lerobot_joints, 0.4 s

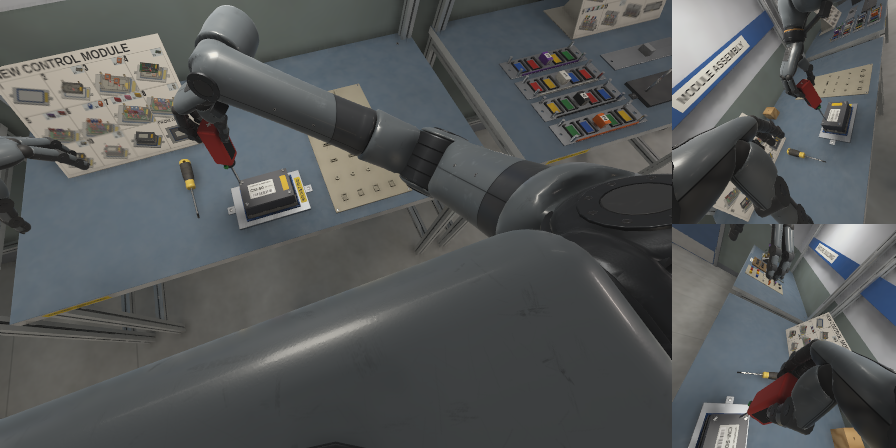R joints 44 16 -42 91 46 -73 -4, 583 78 1154, -1 -2 -100, 48 88 -2, 36, tips 18 20 124, 26 72 125, 6 72 125, -14 68 121. L joints 9 109 -21 126 109 -33 -14, 490 329 1221, 0 0 -100, -77 64 0, 96, tips 17 16 120, 29 -109 121, 6 -110 123, -18 -110 119. Torso joints 906. Base. Head -20 66. Camera 108 -20 1637, 38 -14 -92, -35 -94 0
{"right_j1.pos": 44.3, "right_j2.pos": 16.2, "right_j3.pos": -42.1, "right_j4.pos": 91.3, "right_j5.pos": 46.2, "right_j6.pos": -72.8, "right_j7.pos": -3.8, "right_grip.pos": 37, "right_thumb_x.pos": 17.8, "right_thumb_y.pos": 20.1, "right_thumb_z.pos": 123.5, "right_index_x.pos": 25.8, "right_index_y.pos": 72.2, "right_index_z.pos": 124.9, "right_middle_x.pos": 5.6, "right_middle_y.pos": 72.3, "right_middle_z.pos": 124.5, "right_ring_x.pos": -14.5, "right_ring_y.pos": 68.3, "right_ring_z.pos": 120.8, "left_j1.pos": 8.9, "left_j2.pos": 109.3, "left_j3.pos": -20.7, "left_j4.pos": 125.7, "left_j5.pos": 108.6, "left_j6.pos": -33.0, "left_j7.pos": -14.2, "left_grip.pos": 100, "left_thumb_x.pos": 17.5, "left_thumb_y.pos": 15.8, "left_thumb_z.pos": 120.3, "left_index_x.pos": 29.4, "left_index_y.pos": -109.0, "left_index_z.pos": 121.3, "left_middle_x.pos": 5.6, "left_middle_y.pos": -110.4, "left_middle_z.pos": 123.2, "left_ring_x.pos": -18.3, "left_ring_y.pos": -109.7, "left_ring_z.pos": 119.3, "t1.pos": 905.7, "forward.pos": 0.0, "left.pos": 0.0, "turn_left.pos": 0.0, "pan.pos": -20.2, "tilt.pos": 66.2}

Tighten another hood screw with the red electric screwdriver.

{"right_j1.pos": 36.3, "right_j2.pos": 16.3, "right_j3.pos": -46.2, "right_j4.pos": 103.8, "right_j5.pos": 30.0, "right_j6.pos": -76.8, "right_j7.pos": 15.4, "right_grip.pos": 21, "right_thumb_x.pos": 19.9, "right_thumb_y.pos": 57.0, "right_thumb_z.pos": 110.6, "right_index_x.pos": 24.8, "right_index_y.pos": 51.4, "right_index_z.pos": 118.9, "right_middle_x.pos": 5.6, "right_middle_y.pos": 59.4, "right_middle_z.pos": 120.2, "right_ring_x.pos": -14.3, "right_ring_y.pos": 63.3, "right_ring_z.pos": 119.5, "left_j1.pos": 8.9, "left_j2.pos": 109.2, "left_j3.pos": -20.7, "left_j4.pos": 125.6, "left_j5.pos": 108.4, "left_j6.pos": -33.1, "left_j7.pos": -14.2, "left_grip.pos": 100, "left_thumb_x.pos": 17.5, "left_thumb_y.pos": 15.4, "left_thumb_z.pos": 120.3, "left_index_x.pos": 29.0, "left_index_y.pos": -109.1, "left_index_z.pos": 121.3, "left_middle_x.pos": 5.6, "left_middle_y.pos": -110.6, "left_middle_z.pos": 123.2, "left_ring_x.pos": -18.5, "left_ring_y.pos": -109.7, "left_ring_z.pos": 119.2, "t1.pos": 905.9, "forward.pos": 0.0, "left.pos": 0.0, "turn_left.pos": 0.0, "pan.pos": -20.2, "tilt.pos": 66.2}
